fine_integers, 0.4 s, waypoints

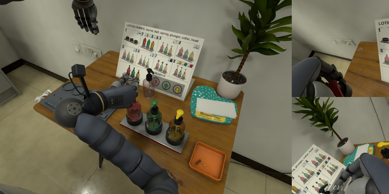R 504 15 250, 92 25 -28, 25 -97 -6, 0, tips 18 36 125, 16 59 125, 6 44 68, -10 41 60, -21 40 55. L 650 234 332, 0 0 -100, -71 -70 0, 21, tips 15 -27 124, 21 -65 126, 4 -62 125, -13 -57 121, -28 -60 109. Base. Camera 136 -197 604, 64 27 -72, 37 -93 -1
50374,1471,25011,-23594,-2460,-17482,40,1764,3604,12524,1599,5907,12522,643,4379,6817,-1031,4097,6000,-2142,4032,5459,65028,23382,33230,28948,-12154,-14,2107,1500,-2745,12437,2094,-6499,12554,370,-6204,12525,-1258,-5712,12139,-2770,-5960,10922,0,0,0

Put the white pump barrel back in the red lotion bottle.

50625,1552,18974,-24119,-1305,-17813,0,1559,4183,12327,1680,5442,12379,638,4376,6803,-1051,4115,5969,-2096,4028,5458,65189,23412,33129,28940,-12153,-42,566,1776,-4849,11829,2063,-4857,11994,447,-5854,12357,-1259,-5765,12142,-2764,-5975,10924,-4,0,1
